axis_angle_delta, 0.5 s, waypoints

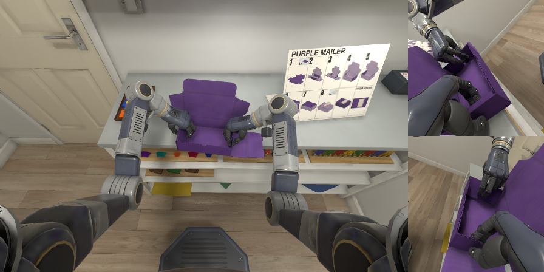R 479 -109 832, -17 13 -98, 36 93 6, 0, tips 13 38 124, 23 49 125, 5 52 125, -10 43 56, -22 41 51. L 516 89 839, 8 -3 -100, 13 99 -2, 27, tips 15 -28 123, 23 -70 125, 6 -69 123, -10 -42 60, -21 -40 54. Base. Head 0 55. Camera 105 0 1415, 57 0 -82, 0 -100 0

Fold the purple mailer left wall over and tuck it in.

right position: 0.0 0.1 -0.4; rotation: -0.06 0.99 0.11 0.7; thumb: 0.5 2.7 -1.2; index: -0.3 -1.1 -0.5; middle: 0.0 -1.4 -0.8; ring: 0.0 0.0 0.0; little: 0.0 0.0 0.0
left position: 0.2 0.7 0.0; rotation: -0.98 0.13 -0.11 2.5; gripper: 0.0; thumb: 0.2 -2.2 -0.5; index: -0.1 1.3 -0.2; middle: 0.0 1.3 -0.2; ring: -0.1 -0.1 -0.2; little: 0.0 -0.1 -0.1
base: 0.0 0.0 0.0
